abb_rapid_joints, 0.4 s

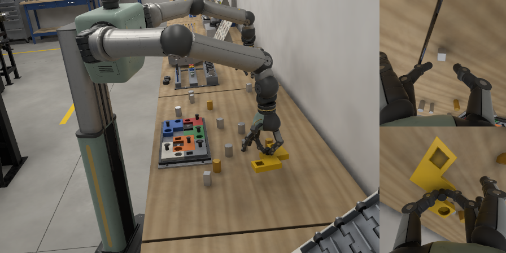R joints 98 25 -125 63 -64 21 -27, 658 -266 113, 0 0 -100, -93 38 0, 8, tips 0 -15 144, 23 79 144, 0 10 146, -23 80 145. L joints 98 58 -126 56 -67 19 -145, 538 609 105, 0 0 -100, 57 -82 0, 42, tips 0 31 145, 23 -103 129, 0 -29 146, -23 -103 129. Torso joints 831. Base. Camera 694 -1443 772, -23 88 -42, 97 21 -9
T_ROB_R: MoveAbsJ [98.2,24.6,-125.3,62.9,-63.9,20.8,-26.8], vmax, fine, tool0;
T_ROB_R: g_MoveTo 8.0;
T_ROB_R: Set_thumb [0.0,-15.3,144.2];
T_ROB_R: Set_index [23.0,78.9,144.4];
T_ROB_R: Set_middle [0.0,10.3,146.1];
T_ROB_R: Set_ring [-23.0,79.5,144.7];
T_ROB_L: MoveAbsJ [97.9,58.4,-125.7,56.0,-67.5,19.3,-145.1], vmax, fine, tool0;
T_ROB_L: g_MoveTo 42.2;
T_ROB_L: Set_thumb [0.0,30.8,144.7];
T_ROB_L: Set_index [23.0,-102.7,129.1];
T_ROB_L: Set_middle [0.0,-29.1,146.3];
T_ROB_L: Set_ring [-23.0,-102.7,128.9];
Set_torso [831.2];
Set_base [0.0,0.0,0.0];

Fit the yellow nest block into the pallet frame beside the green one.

T_ROB_R: MoveAbsJ [99.2,24.9,-126.1,65.9,-63.1,20.5,-31.6], vmax, fine, tool0;
T_ROB_R: g_MoveTo 0.0;
T_ROB_R: Set_thumb [0.0,8.8,131.7];
T_ROB_R: Set_index [23.0,78.6,144.6];
T_ROB_R: Set_middle [0.0,-24.9,122.7];
T_ROB_R: Set_ring [-23.0,79.2,144.9];
T_ROB_L: MoveAbsJ [97.9,58.5,-125.7,56.1,-67.4,19.3,-145.1], vmax, fine, tool0;
T_ROB_L: g_MoveTo 42.4;
T_ROB_L: Set_thumb [0.0,31.5,144.5];
T_ROB_L: Set_index [23.0,-102.6,129.2];
T_ROB_L: Set_middle [0.0,-29.6,146.4];
T_ROB_L: Set_ring [-23.0,-102.8,128.8];
Set_base [-0.1,-0.1,0.0];
